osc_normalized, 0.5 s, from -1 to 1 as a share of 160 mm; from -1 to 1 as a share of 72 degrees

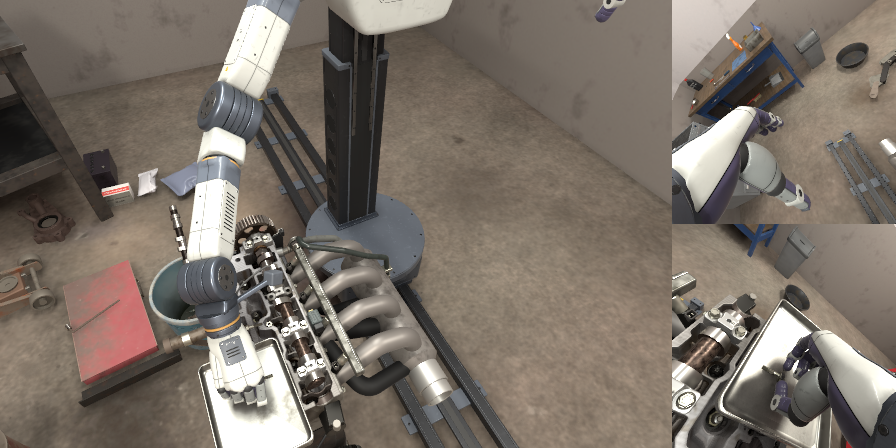R 584 -566 724, 0 0 -100, 100 -3 0, 7, tips 18 31 107, 18 62 108, 7 44 74, -10 40 66, -21 40 60. L 625 -13 1258, 0 0 -100, -100 0 0, 96, tips 15 12 123, 21 -106 124, 4 -106 125, -13 -107 122, -28 -104 102. Base. Camera 920 -563 1474, -61 29 -74, 44 90 -1

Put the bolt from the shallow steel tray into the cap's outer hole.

[-0.001, 0.003, -0.018, 0.000, 0.000, 0.000, 0.89, 0.000, 0.015, 0.000, 0.000, -0.016, 0.000, 0.000, 0.000, 0.000, 0.000, 0.000, 0.000, 0.000, 0.000, 0.000, 0.000, 0.000, 0.000, 0.000, 0.000, 0.000, -1.00, 0.000, 0.000, 0.000, 0.000, 0.000, 0.000, 0.000, 0.000, 0.000, 0.000, 0.000, 0.000, 0.000, 0.000, 0.000, 0.000, 0.000, 0.000]
